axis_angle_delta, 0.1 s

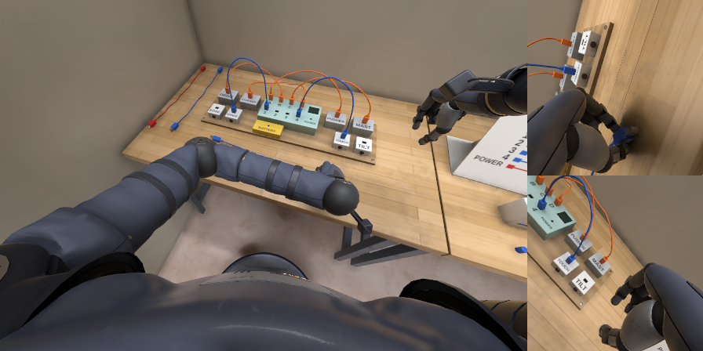R 439 -321 993, 0 -8 -100, 100 0 0, 17, tips 15 24 124, 15 69 125, 7 43 74, -10 40 66, -21 39 60. L 402 -145 776, 26 32 -91, -78 63 0, 5, tips 15 -33 124, 15 -61 125, 7 -45 63, -10 -43 56, -22 -42 51. Base. Camera 117 5 1296, 51 4 -86, 8 -100 0

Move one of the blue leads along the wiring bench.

right position: 0.0 0.0 0.0; gripper: 1.7; thumb: -0.1 0.0 0.0; index: 0.0 0.0 0.0; middle: 0.0 0.0 0.0; ring: 0.0 0.0 0.0; little: 0.1 0.0 -0.1
left position: 0.0 0.0 0.0; gripper: 0.7; thumb: 0.0 0.2 0.0; index: 0.0 -0.2 0.0; middle: 0.0 0.0 0.0; ring: 0.0 0.0 0.0; little: 0.0 0.0 0.0
base: 0.0 0.0 0.0
